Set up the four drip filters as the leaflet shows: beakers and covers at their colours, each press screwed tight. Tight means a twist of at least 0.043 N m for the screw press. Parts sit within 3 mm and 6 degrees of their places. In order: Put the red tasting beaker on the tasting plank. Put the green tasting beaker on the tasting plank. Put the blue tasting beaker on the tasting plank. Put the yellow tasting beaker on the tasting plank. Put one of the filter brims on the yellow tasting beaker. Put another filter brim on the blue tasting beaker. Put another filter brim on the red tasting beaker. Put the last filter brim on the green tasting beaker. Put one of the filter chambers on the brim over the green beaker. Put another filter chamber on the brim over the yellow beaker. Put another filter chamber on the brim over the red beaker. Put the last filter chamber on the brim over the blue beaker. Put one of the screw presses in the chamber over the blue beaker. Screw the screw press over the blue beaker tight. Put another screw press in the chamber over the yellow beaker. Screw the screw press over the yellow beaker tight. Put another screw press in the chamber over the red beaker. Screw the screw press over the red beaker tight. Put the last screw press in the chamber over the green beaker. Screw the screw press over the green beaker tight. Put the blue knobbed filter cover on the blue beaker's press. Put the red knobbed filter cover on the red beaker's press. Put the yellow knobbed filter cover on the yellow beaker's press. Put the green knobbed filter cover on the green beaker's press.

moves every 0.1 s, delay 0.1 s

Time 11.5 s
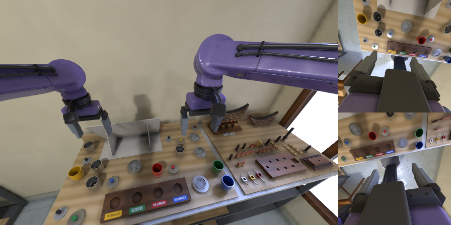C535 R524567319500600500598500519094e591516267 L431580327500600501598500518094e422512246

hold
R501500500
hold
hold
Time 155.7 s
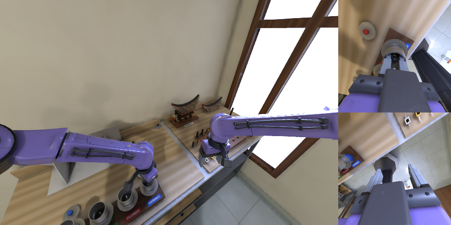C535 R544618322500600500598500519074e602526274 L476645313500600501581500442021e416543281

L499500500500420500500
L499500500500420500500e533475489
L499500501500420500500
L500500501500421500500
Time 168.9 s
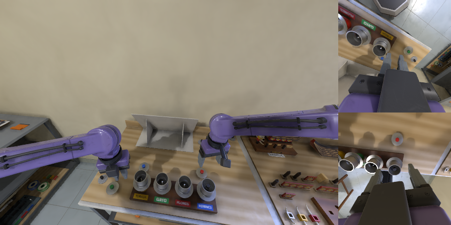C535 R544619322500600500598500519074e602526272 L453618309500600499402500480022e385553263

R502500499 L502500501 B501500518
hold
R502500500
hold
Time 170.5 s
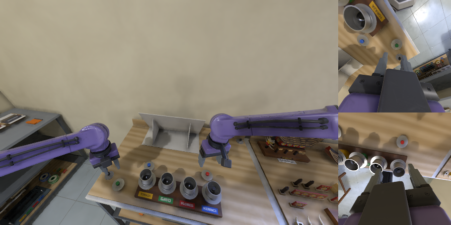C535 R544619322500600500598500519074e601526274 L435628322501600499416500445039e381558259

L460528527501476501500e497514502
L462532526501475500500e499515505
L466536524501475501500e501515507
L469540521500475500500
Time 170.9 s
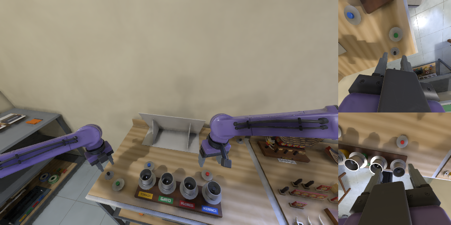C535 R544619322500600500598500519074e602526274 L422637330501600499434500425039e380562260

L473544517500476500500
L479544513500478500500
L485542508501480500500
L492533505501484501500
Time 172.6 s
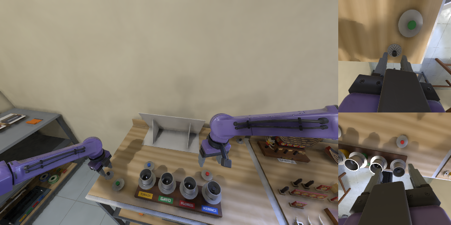C535 R544619322500600500598500519074e601526274 L411662336501600499468500405039e382573266

L500518500
L500509500500500500462
L500504500500499500500
hold
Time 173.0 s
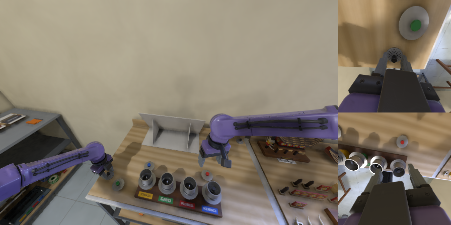C535 R544619322500600500598500519074e601526274 L411669336501600499468500405033e383576268

hold
hold
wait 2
L500486500500498500500
L501471500500495500500
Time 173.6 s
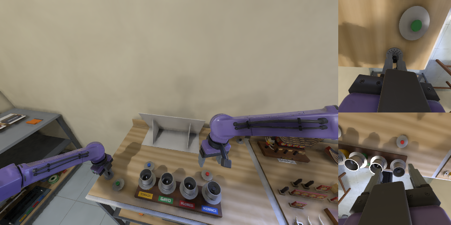C535 R544619322500600500598500519074e601526274 L411670336501600499469500405015e383576268

L504454499500488500500
L508446497500482500500e495474489
L515443496500477500500e498472491
L521444494500474500500e500472492
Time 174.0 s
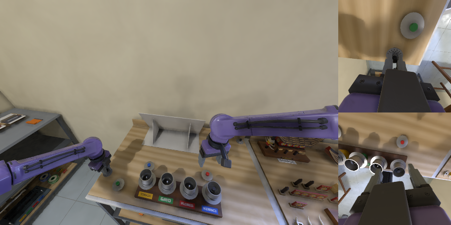C535 R544619322500600500598500519074e602526274 L412658335501600500479500402015e382570265

L531449492499473500500e506470498
L540455490499473500500e510471502
L548462488499473500500
L552469486500474500500
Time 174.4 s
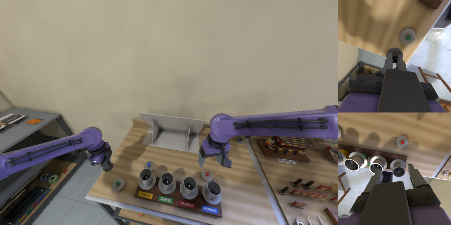C535 R544619322500600500598500519074e602526274 L421642333501600500507500400015e383561264

L555477485500474500500
L556484485500474500500e524476514
L558489485500473500500e528478517
L559492485500473500500
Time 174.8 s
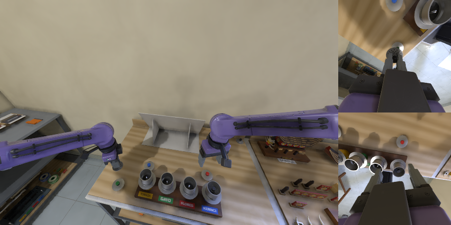C535 R544618322500600500598500519074e601526274 L437633328501600501536501407015e389552267

L560494485500473499500
L560496485500474499500
L556500485500476499500e538483516
L550503486500478499500e536488515
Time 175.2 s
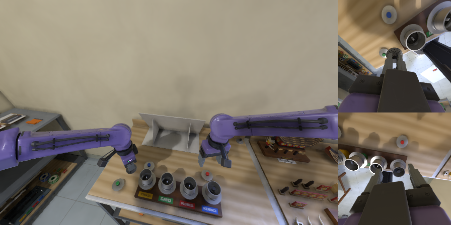C535 R544619322500600500598500519074e601526274 L457631323500600501562501421015e400544273

L537508489500482499500
L524510494500487499500
L511509497
hold
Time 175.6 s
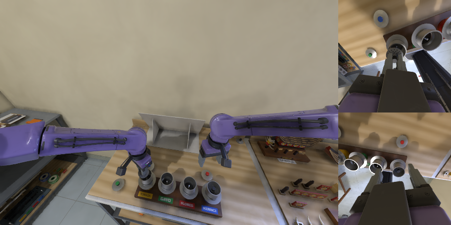C535 R544619322500600500598500519074e601526274 L470633320500600501577501436015e410541277

L501502499500499500500
L500500499
hold
hold
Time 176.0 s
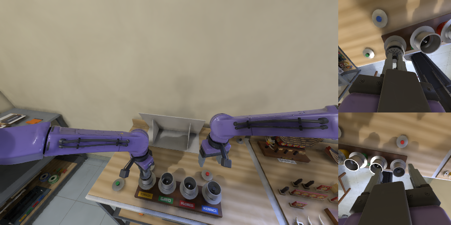C535 R544618322500600500598500519074e602526274 L472634319501600501579500439015e411541278

L501500501
L501502501
L502504501
L501506500
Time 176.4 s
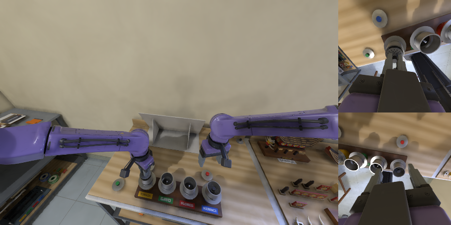C535 R544618322500600500598500519074e601526274 L472634319501600501579500438015e412541278

L501507500
L500508499
L500508499
L499508499
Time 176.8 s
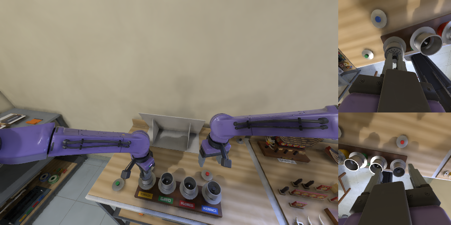C535 R544618322500600500598500519074e601526274 L472636319501600501579500438015e412542279

L500508499
L500508499
L500508499
L500507499
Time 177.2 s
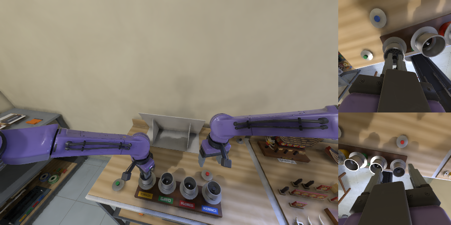C535 R544618322500600500598500519074e601526274 L472639319501600501579500438015e413543280

L500507500
L500506500
L500506501
L499505501
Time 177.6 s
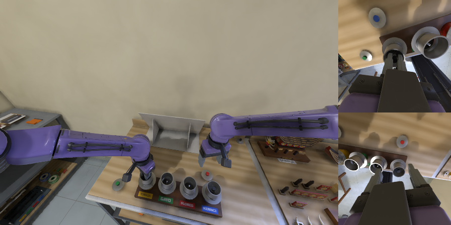C535 R544618322500600500598500519074e601526274 L472641319501600501579500438015e413544280

L499504501
L500504501e498505502
L500504500
L500505500
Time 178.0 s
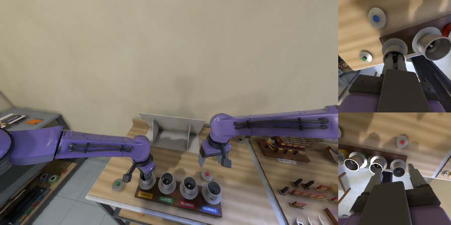C535 R544618322500600500598500519074e601526274 L472643319501600501579500438015e413545281

L500504500
L500503500
hold
hold
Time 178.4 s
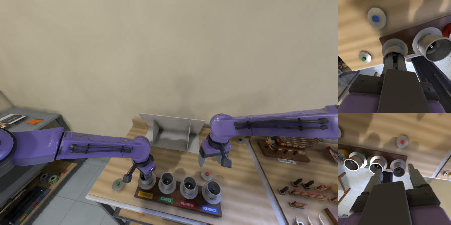C535 R544618322500600500598500519074e601526274 L472644320501600501579500438015e413546281

L500504500500511500500
L500505500500525500500
L500506500500545500500e488519504
L500506500500560500500e485524504
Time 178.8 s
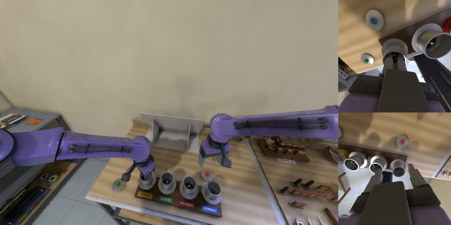C535 R544618322500600500598500519074e601526274 L472644320501600501569500428015e412547282

L500506500500570500500e483528504
L499506501500574500500e484527503
L500506501500576500500e485528503
L500505501500576500500e487529503
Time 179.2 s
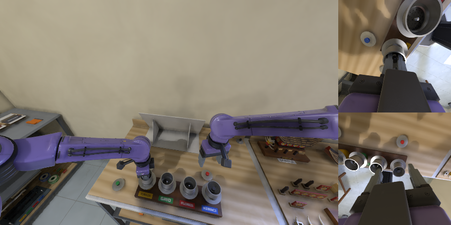C535 R544618322500600500598500519074e601526274 L471644321501600501502500400015e408554283

L500505501500577500500e488528502
L500506500500577500500e489527501
L500506500500577500500e491526501
L500506500500576500500e492526501
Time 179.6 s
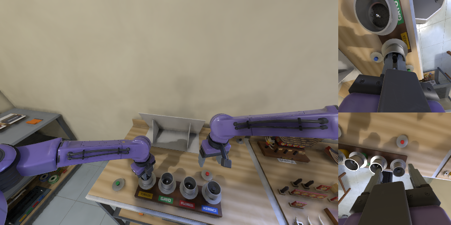C535 R544618322500600500598500519074e602526274 L472644322501600499427500432015e404561283

L500506500500576500500e494524501
L500505500500576500500e493526500
L500505500500577500500e495524500
L500505500500577500500e494526499
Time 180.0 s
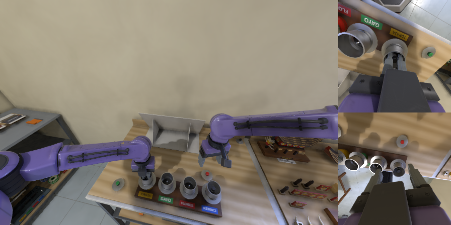C535 R544619322500600500598500519074e601526274 L473644322500600499400500508015e401568283

L500505500500577500500e496522499
L500505500500577500500e496523499
L500503500500577500500e498522499
L500502500500573500500
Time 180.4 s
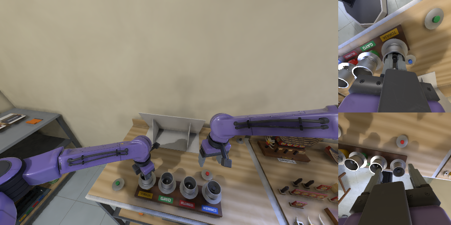C535 R544618322500600500598500519074e601526274 L474644322499600500440499580015e400575283

L500502500500553500500
L500502500500531500500
hold
hold
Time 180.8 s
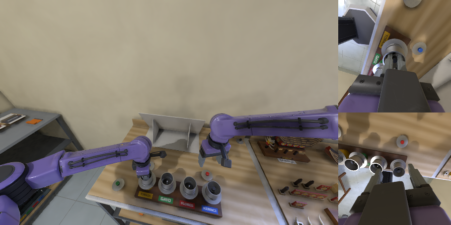C535 R544618322500600500598500519074e601526274 L474644321499600500491499600015e399579282

hold
hold
L500500500
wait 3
L500500500500500500514
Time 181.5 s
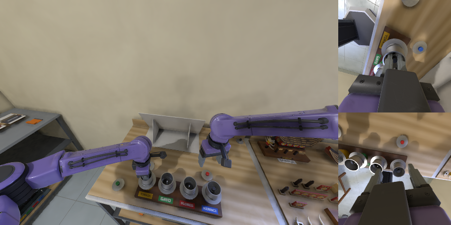C535 R544618322500600500598500519074e601526274 L474644321499600500493500600015e399579282

L500500500500500500507
hold
hold
L500500500500491500500
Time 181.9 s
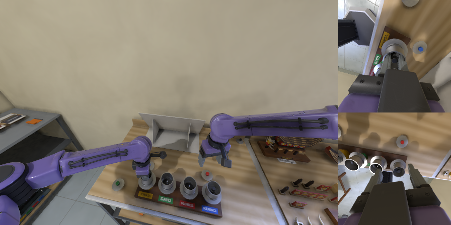C535 R544618322500600500598500519074e601526274 L474644321499600500493500600022e399579282

L500500500500469500500
L500500500500447500500e502487501
L500500500500431500500
L500500500500425500500e503482501
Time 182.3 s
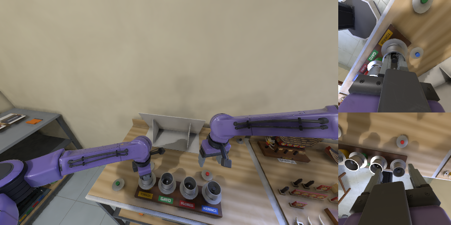C535 R544618322500600500598500519074e601526274 L474644321499600500459500591022e399577283

L500500500500423500500
L500500500500423500500e505480501
L500501500500423500500
L500501500500423500500e505480500
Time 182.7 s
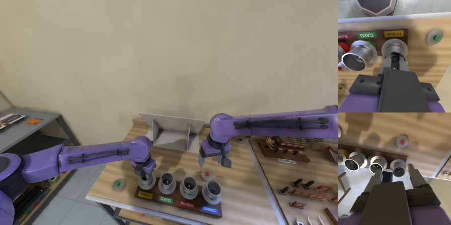C535 R544618322500600500598500519074e601526274 L473644322499600499405500531022e401571283

L500500500500423500500
L500500499500423500500e508478500
L500500500500423500500
L500500499500423500500e510477499
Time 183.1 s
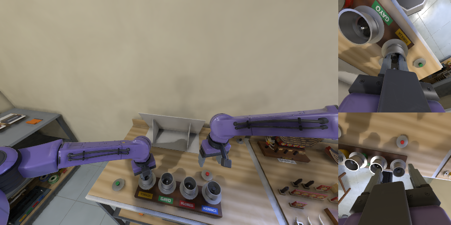C535 R544619322500600500598500519074e601526274 L472644322501600499414500449022e403564283

L500499500500423500500
L500499500500423501500e512475498
L500499500500423501500
L500500500500423500500e516476498
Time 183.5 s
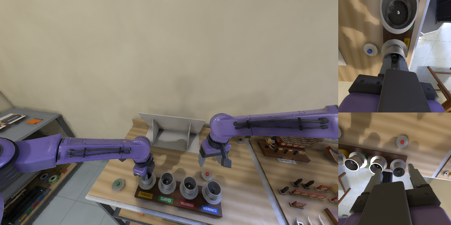C535 R544618322500600500598500519074e601526274 L472644321501600500482500402022e407556283

L500500500500423500500
L500499499500423500500e518475496
L499499500500423500500
L499499500500423500500e523474495
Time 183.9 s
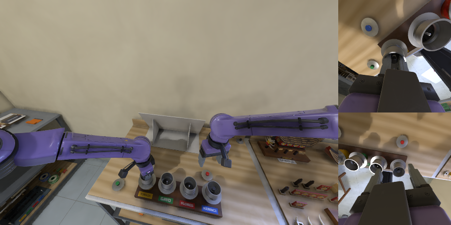C535 R544618322500600500598500519074e601526274 L472644320501600501562500421022e412548282

L500500500500423500500
L500499500500423500500e528475493
L500499500500423500500
L499499500500423500500e531478491
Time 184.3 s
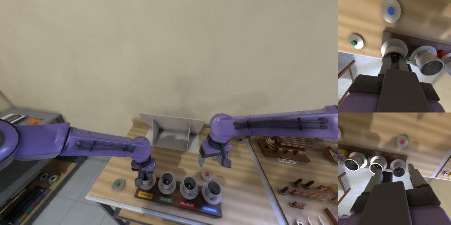C535 R544619322500600500598500519074e601526274 L473644319500600501600500495022e420539280

L499500500500423500500
L500500500500423500500e535481491
L500500501500423501500
L500500501500423501500e536485490
